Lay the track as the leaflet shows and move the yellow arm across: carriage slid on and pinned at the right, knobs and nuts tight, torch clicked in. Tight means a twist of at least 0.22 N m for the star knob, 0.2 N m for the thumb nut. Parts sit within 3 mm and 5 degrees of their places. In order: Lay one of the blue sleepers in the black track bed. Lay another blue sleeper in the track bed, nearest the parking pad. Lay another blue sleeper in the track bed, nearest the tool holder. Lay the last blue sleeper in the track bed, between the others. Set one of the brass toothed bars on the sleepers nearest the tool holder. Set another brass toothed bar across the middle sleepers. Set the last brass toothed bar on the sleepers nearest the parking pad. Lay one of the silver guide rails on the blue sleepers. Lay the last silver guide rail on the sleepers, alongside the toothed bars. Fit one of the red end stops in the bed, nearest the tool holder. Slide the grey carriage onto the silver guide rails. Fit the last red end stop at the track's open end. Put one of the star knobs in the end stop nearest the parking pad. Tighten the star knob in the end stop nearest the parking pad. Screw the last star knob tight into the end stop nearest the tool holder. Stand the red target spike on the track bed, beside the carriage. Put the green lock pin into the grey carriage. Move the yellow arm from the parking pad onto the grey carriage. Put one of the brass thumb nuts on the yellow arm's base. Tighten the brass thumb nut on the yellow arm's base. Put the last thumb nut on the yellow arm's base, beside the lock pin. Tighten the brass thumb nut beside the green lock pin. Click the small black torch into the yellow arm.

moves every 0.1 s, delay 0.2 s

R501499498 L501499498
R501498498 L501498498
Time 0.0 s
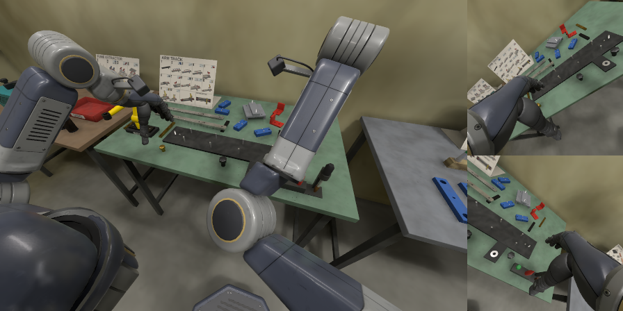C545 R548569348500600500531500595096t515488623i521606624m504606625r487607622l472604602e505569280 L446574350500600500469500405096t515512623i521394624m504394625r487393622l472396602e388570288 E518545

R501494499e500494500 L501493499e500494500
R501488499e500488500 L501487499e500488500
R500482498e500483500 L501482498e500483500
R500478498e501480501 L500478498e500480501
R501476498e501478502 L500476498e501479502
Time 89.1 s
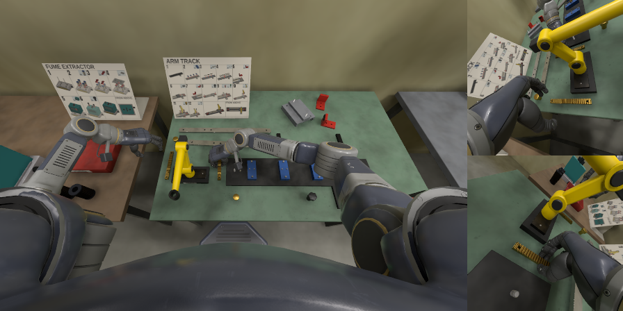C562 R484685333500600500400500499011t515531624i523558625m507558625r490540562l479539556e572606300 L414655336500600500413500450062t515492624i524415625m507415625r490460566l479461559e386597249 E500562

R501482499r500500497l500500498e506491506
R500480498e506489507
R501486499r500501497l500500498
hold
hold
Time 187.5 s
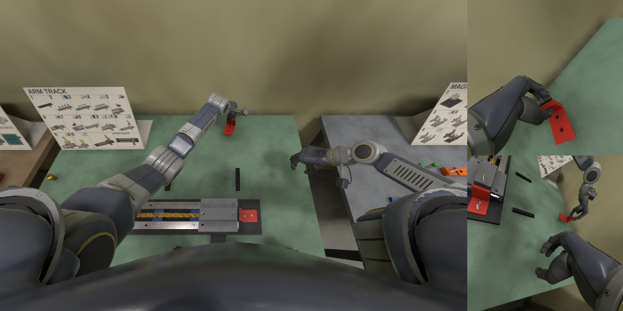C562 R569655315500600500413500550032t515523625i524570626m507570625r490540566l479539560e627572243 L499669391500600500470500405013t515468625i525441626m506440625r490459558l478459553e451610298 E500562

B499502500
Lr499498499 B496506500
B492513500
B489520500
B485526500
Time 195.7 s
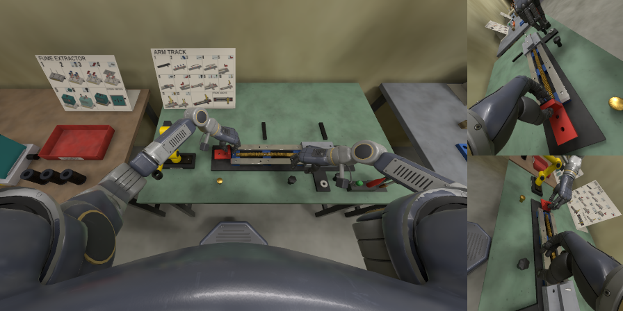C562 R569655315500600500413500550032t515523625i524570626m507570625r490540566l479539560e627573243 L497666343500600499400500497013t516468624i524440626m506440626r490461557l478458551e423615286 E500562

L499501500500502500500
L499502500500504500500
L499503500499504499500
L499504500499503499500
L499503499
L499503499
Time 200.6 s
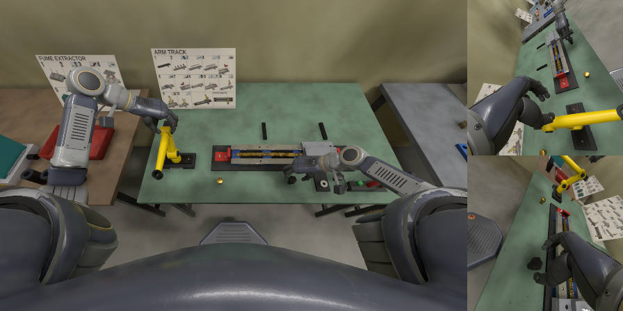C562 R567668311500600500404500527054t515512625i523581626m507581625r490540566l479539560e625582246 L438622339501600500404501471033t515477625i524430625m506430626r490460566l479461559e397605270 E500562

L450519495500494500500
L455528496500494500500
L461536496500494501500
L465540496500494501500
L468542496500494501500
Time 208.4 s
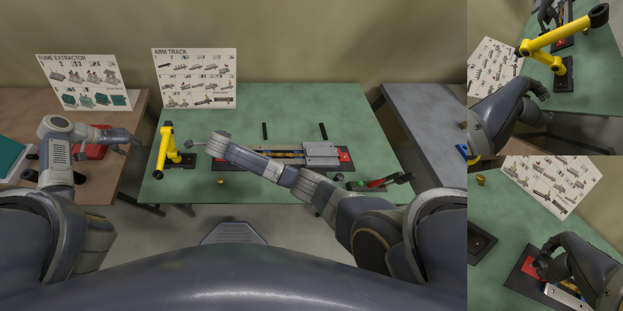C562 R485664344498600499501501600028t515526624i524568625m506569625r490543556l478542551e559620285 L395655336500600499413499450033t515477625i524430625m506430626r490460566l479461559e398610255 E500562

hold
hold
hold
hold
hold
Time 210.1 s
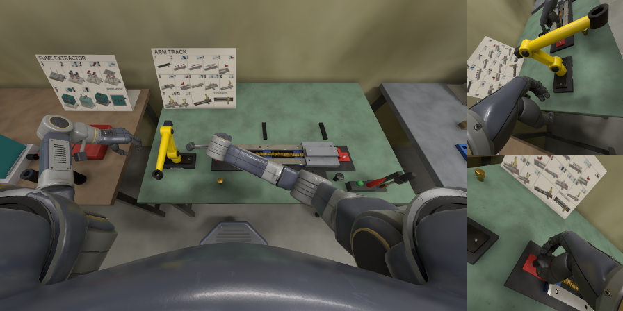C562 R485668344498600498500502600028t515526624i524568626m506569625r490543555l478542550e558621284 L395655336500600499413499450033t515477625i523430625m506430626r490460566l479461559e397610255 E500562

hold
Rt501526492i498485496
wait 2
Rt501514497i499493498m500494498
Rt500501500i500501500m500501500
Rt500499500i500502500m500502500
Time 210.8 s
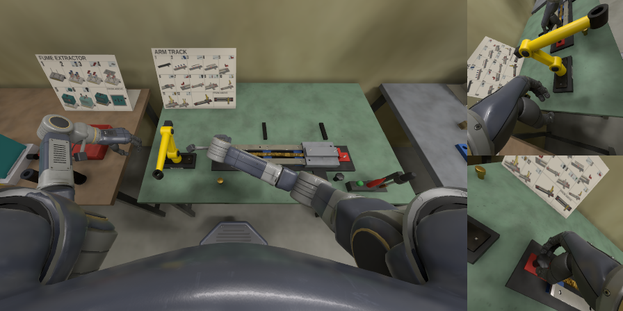C562 R485671344498600499500501600029t516524625i524567625m506568625r490543555l478542550e558622283 L395655336500600499413499450033t515477625i523430625m506430626r490460566l479461559e397610255 E500562

Rt500498500i500503500m500503500
Rt500497500i500503500m500503500
R501500499
Rm499500500
Ri500501500m500499500r500499502l500499501 L501499499
Rt499500500m500500501r500498506l500498505
Rr500499505l500498504
Rt499501500m500501500r500499507l501499506
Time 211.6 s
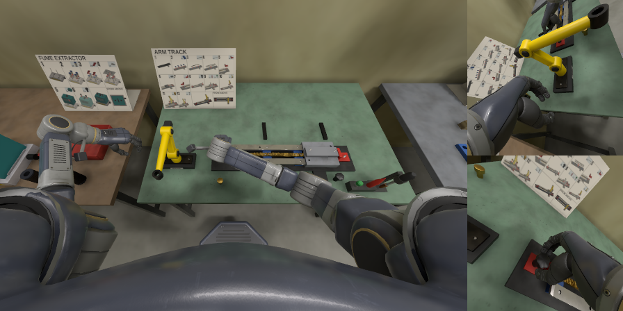C562 R485671344498600498500502600036t516520625i524572626m506572625r490543556l478542551e558622283 L395655336500600499413499450033t515477625i523430625m506430626r490460566l479461559e397610255 E500562

hold
Rr500499504l501499504
R495499503l500500502
R485498510501501498500r500500502
R484497503l500500501
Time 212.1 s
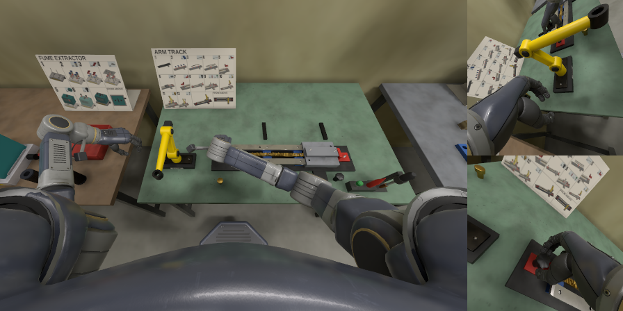C562 R485671344498600498500502600036t515521625i524572626m506572625r490540564l479539558e558622283 L395655336500600499413499450033t515477625i523430625m506430626r490460566l479461559e397610255 E500562

R491497484t501503499
R511500476501500500500
R534500485e527513477
R539501502m499494499
R524502518i498494499m499489498
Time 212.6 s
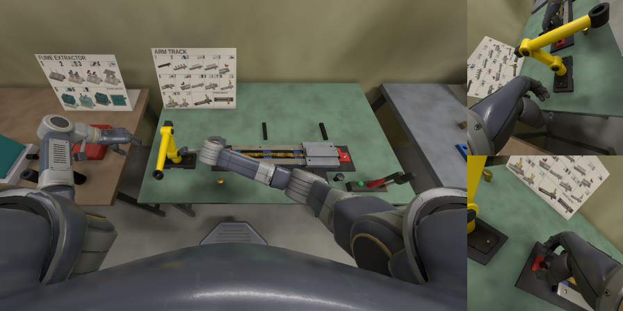C562 R481670341500600500501500600039t515522624i524572626m507578626r490540566l479539560e556621283 L395655336500600499413499450033t515477625i524430625m506430626r490460566l479461559e398610255 E500562

R496501521i498492499m500497500
R468499513i499498499
R464499495m500501500
R478498478i500501500
R507500476t505507500
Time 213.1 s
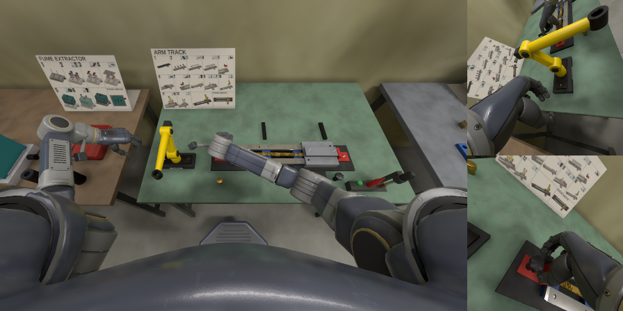C562 R485671347501600499501501600042t507514624i523571625m506571625r490540566l479539560e555620287 L394655336499600500413499450033t515477625i524430625m506430626r490460566l479461559e396610255 E500562

R534500486t501502500e527513478
R540501502
R525502517t499499500m499489498
R496500521i499493499m500497499
R468499512i500498500m501500500
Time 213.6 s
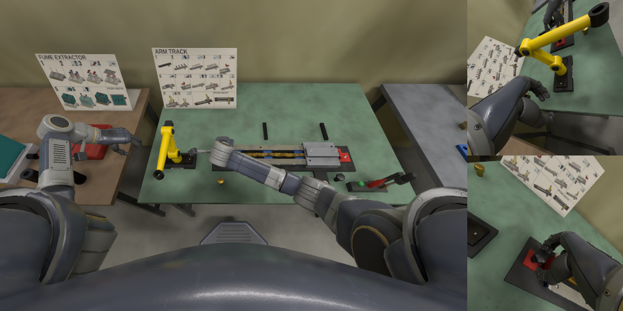C563 R488670341500600501501499600041t516522624i525579626m506577626r490540566l479539560e562623279 L396655335500600499413500450033t515477625i523430625m506430626r490460566l479461559e398610254 E500562

R463499495m500501500
R477499478t510507501i500501501m500501501
R507500476t506507500i500501500e510508487
R534499486t501502500
R541500502
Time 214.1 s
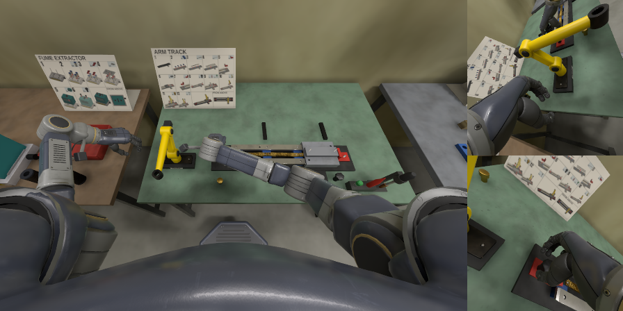C562 R480671343500600500501500600037t514520624i524572625m506572625r490540566l479539560e554620286 L395655336500600499413499450033t515477625i523430625m506430626r490460566l479461559e398610255 E500562

R525502517m499489498
R496501521i498493500m500497499
R468499513i500498500
R464499495m500501500
R478499478t510507500
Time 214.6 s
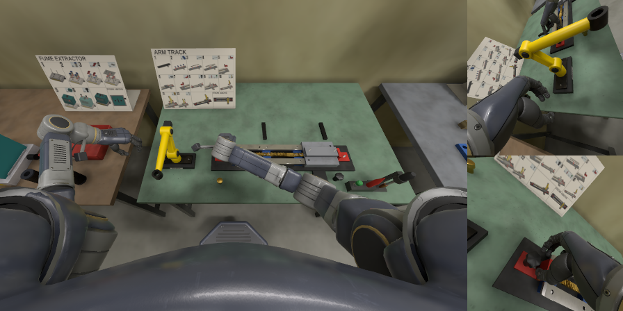C562 R488671347500600500501500600036t514521624i524573625m506571625r490540566l479539560e558621284 L395654336499600500413499450033t515477625i523430625m506430626r490460566l479461559e396610255 E500562

R507500476t506507500e511508487
R534499486t501502500e527512479
R540500502t499500500
R525501517m498489498
R497501521i498493499m499497499
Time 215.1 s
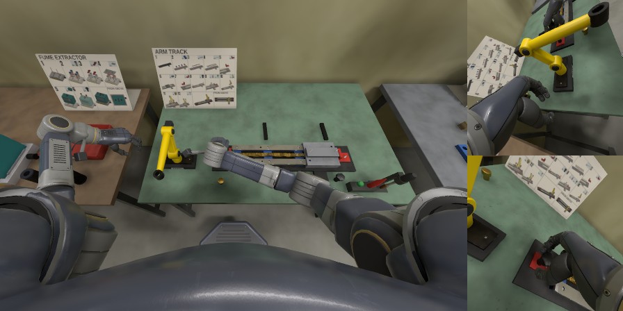C563 R486670340500600501500499600041t516522624i525576626m508581627r490540566l479539560e560622281 L396655336500600499413500450033t515477625i523430625m506430626r490460566l479461559e399610255 E500562

R469500513i499498500
R463499495i499500500m500501500
R477498478t510507500i500501500
R507500476t506507500e510509487
R534500486t502502500e527513478
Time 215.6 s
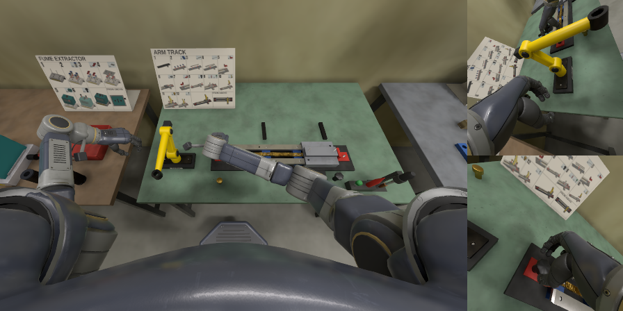C562 R482671347500600499501501600043t507513624i523571625m506571625r490540566l479539560e553619288 L394655336499600500413499450033t515477625i523430625m506430626r490460566l479461559e396610255 E500562

R540501502t500501500
R525501517t499499500m499489498
R497500521i499493499m500497499
R468500512i500498500
R463500495m500501500
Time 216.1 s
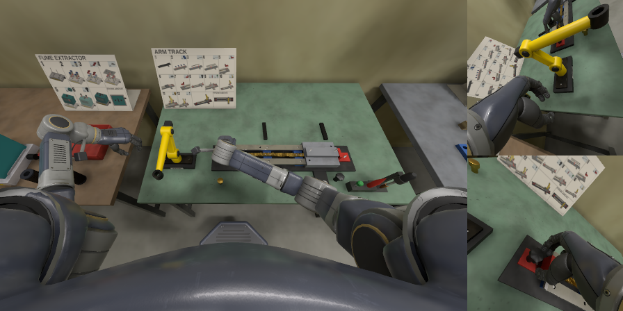C562 R491671344500600500501500600036t516522624i524574625m506572625r490540566l479539560e561623281 L395654336499600500413499450033t515477625i524430625m506430626r490460566l479461559e397610255 E500562

R478499478t510508500
R507500476e511508487
R534499486t501502500
R540500502
R525501517m499489498
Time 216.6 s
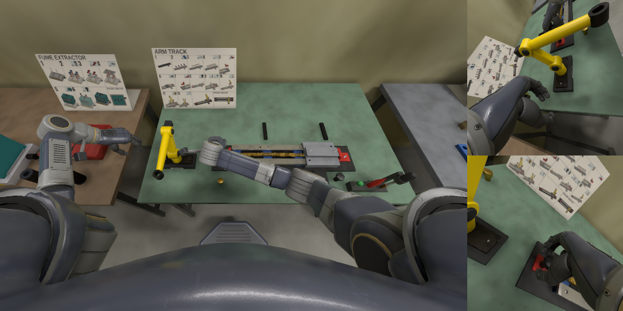C562 R482671341500600500500500600038t516521624i524572625m507577626r490540566l479539560e557621284 L395655336500600499413500450033t515477625i523430625m506430626r490460566l479461559e398610255 E500562

R497501521i498493499m500497499
R469500513i499498500m500499500
R463499495i499500500m500501500
R477498478t510507500i500501500e490500501
R507500476t506507500e511508488
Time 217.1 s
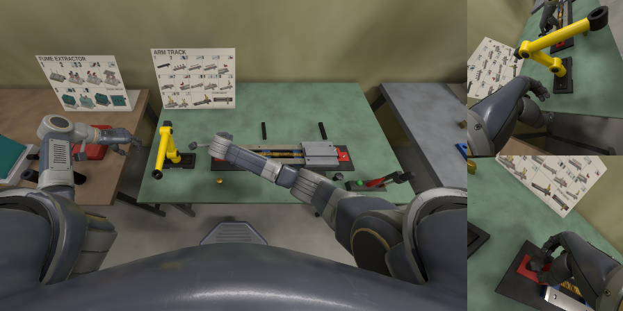C562 R485671347501600499501501600042t506515624i523571625m506571625r490540566l479539560e555620287 L394655336499600500413499450033t515477625i523430625m506430626r490460566l479461559e396610255 E500562

R534500486t501502500
R540501502t499500500
R525502517m499489499
R497500521i499493500m500497500
R468499512i500498500
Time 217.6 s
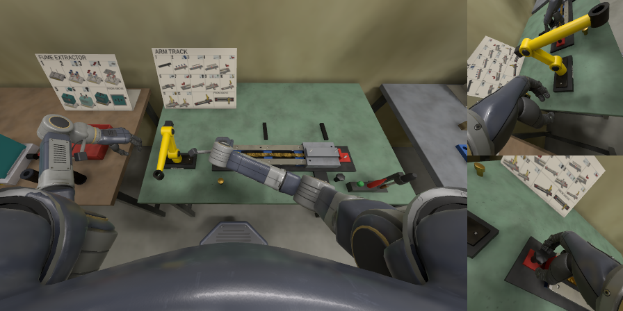C562 R490671341500600500501500600039t516522624i525578626m506574625r490540566l479539560e562623280 L395655335500600499413499450033t515477625i523430625m506430626r490460566l479461559e398610254 E500562

R463499495m500501500
R477499478t510507501
R507500476t506507500i500501500e511509487
R535499486t501502500e528513478
R540500502
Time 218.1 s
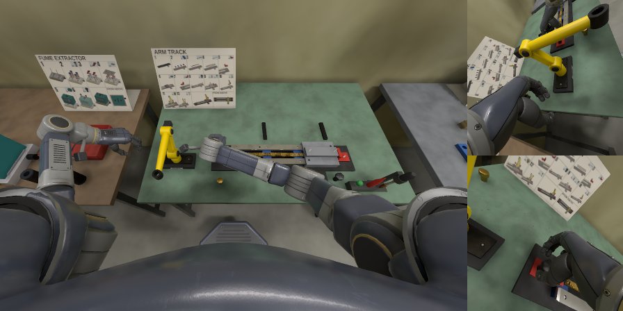C562 R480671343500600500501500600037t514520624i524572625m506572625r490540566l479539560e554620286 L395655336500600499413499450033t515477625i524430625m506430626r490460566l479461559e398610255 E500562

R525502517m499489498
R497501521i498493499m500497499
R468499513
R463499495i500499500m500501500
R477498478t510507500
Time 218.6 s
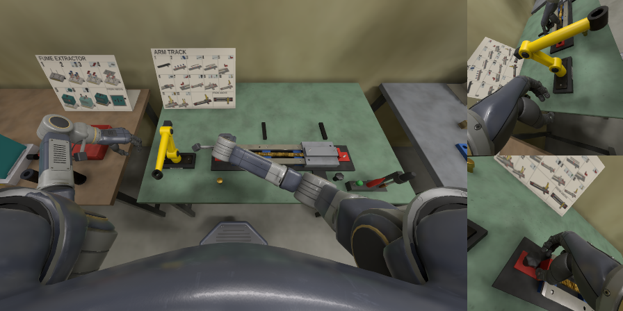C562 R489671347500600500501500600035t515522624i524573625m506571625r490540566l479539560e559621284 L395654336499600500413499450033t515477625i524430625m506430626r490460566l479461559e396610255 E500562

R506500476t506507499e510508487
R534500486t501502500e527512478
R541500502t499500500e525508483
R525501517m499489498
R508500521i498493499m500497499
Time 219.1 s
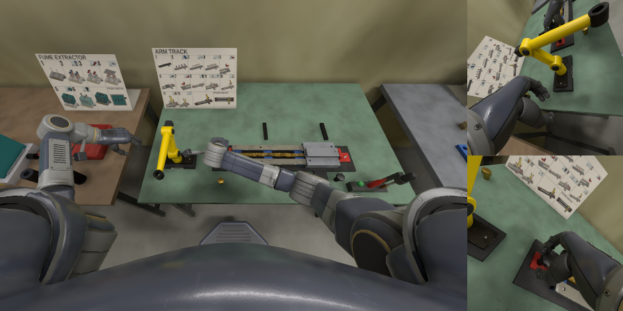C562 R483671340500600501500499600039t516522624i524572625m508581627r490540566l479539560e560622282 L395655336500600499413500450033t515477625i524430625m506430626r490460566l479461559e398610255 E500562

R500500512i500499500
R499500503m500501500
hold
hold
R481499499t501500500
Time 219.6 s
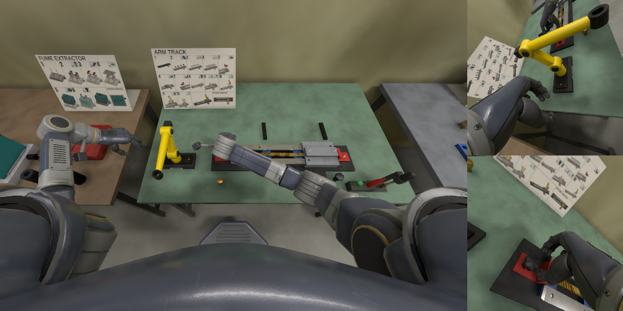C562 R490672347500600500501500600035t515522624i524572625m506571625r490540566l479539560e561621283 L395655336500600499413499450033t515477625i523430625m506430626r490460566l479461559e397610255 E500562

R462500497
R468499484
R489498475t512509501
R519500479t504504500e520511482
R539500493t500501500
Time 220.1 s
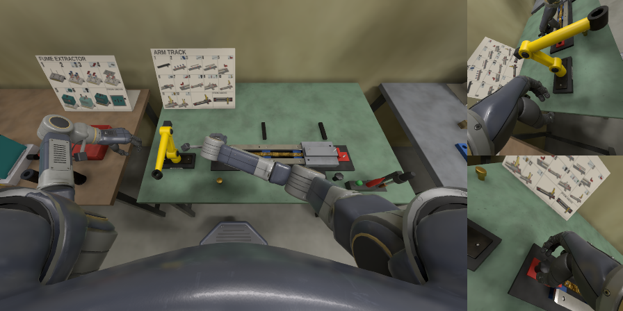C562 R480671346500600500501500600042t510515624i524572625m506572625r490540566l479539560e552619288 L394655336499600500413499450033t515477625i524430625m506430626r490460566l479461559e396610255 E500562

R534501510m498490499
R512501521i498492499m499493499
R482500519m500499500
R462500505i500499500
R468499486
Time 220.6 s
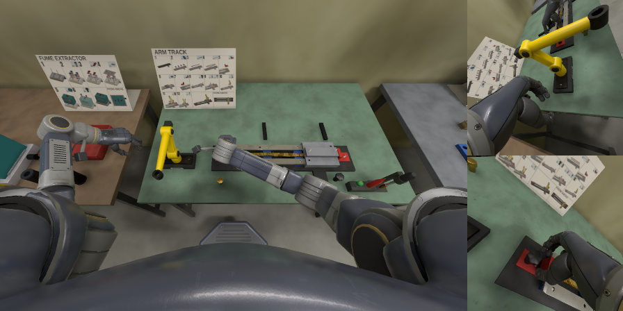C562 R490671346500600500501500600036t515521624i524573625m506571625r490540566l479539560e560622283 L395654336499600500413499450033t515477625i524430625m506430626r490460566l479461559e397610255 E500562

R488499474t514509501i500501500m500501500e499505494
R520500479t505505500e520511483
R540499493t501501500
R536501511t499500500m498491498
R519502524i497494500m498488498
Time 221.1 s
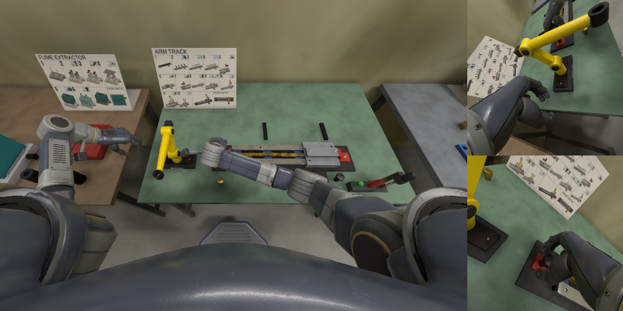C562 R483671340500600501500499600040t516522625i524572625m508581627r490540566l479539560e559621283 L395655336500600499413500450033t515477625i523430625m506430626r490460566l479461559e398610255 E500562

R484500518i498495500m500497500
R462499504i499499500
R468499485m500501500
R485498473t515506501m500501500e499504494
R517499480t509505500
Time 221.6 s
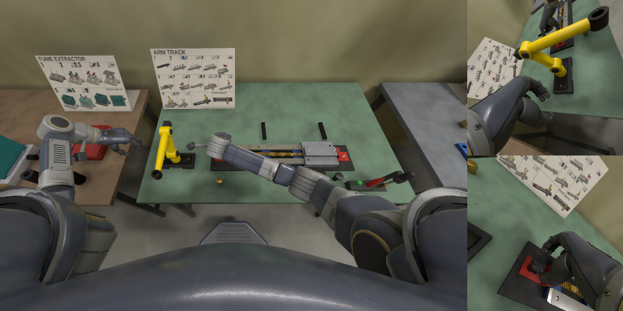C562 R485672348501600499501501600038t504518624i524572626m506571625r490540566l479539560e554619288 L394654336499600500413499450033t515477625i523430625m506430626r490460566l479461559e396610255 E500562

R538500493t502501500
R535501510m498491498
R520502521499501499500m499489497
R495499510500493500500t499500500i499496499m500497499
R481500494500487499500i500499500m500500501
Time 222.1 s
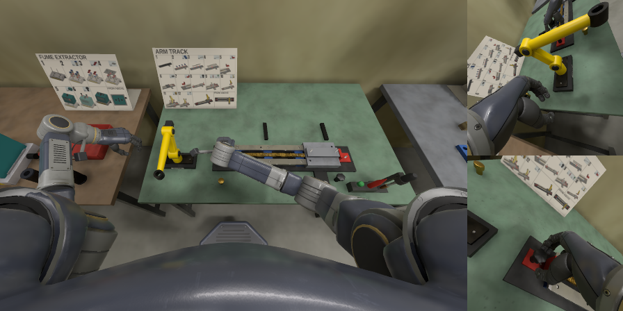C562 R491672342500600500500500600038t516522624i524576626m506574626r490540566l479539560e563623280 L396655336500600500413500450033t515477625i523430625m506430626r490460566l479461559e398610255 E500562

R485500491500490500500m500502501
hold
R501499498
R502499499500500500500
hold
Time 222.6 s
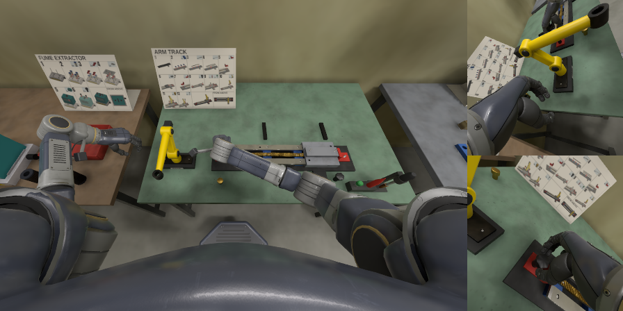C562 R485672344500600500487500599035t515521624i524572625m506572625r490540566l479539560e561621283 L395655336500600499413499450033t515477625i523430625m506430626r490460566l479461559e397610255 E500562

Rt500504500i500495500m500496500
R501500499t500505500m500495500
Rt500505500i500495500m500495500
Rt500500499i500500499m500495500
Rt501508498i500495499m500497499r500500499
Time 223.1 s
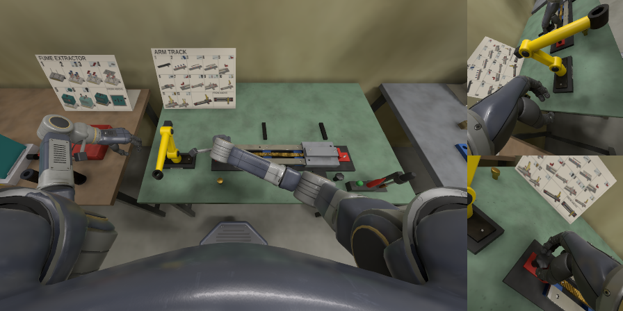C562 R485672344500600500487500599033t515523625i524570626m506571625r490540566l479539560e561621283 L395655336500600499413499450033t515477625i523430625m506430626r490460566l479461559e397610255 E500562

Rt502520495i499490498m500492497r500500497l500500498
Rt503531490i498484496m499487494l501500497
Rt503532489i498484495m499486494r500500497
R501499499500502500500i498483495m499485494r500500497l501501497
R501499499500510500500t504531489e493497506
R501499499500519500500r500500497l500500498
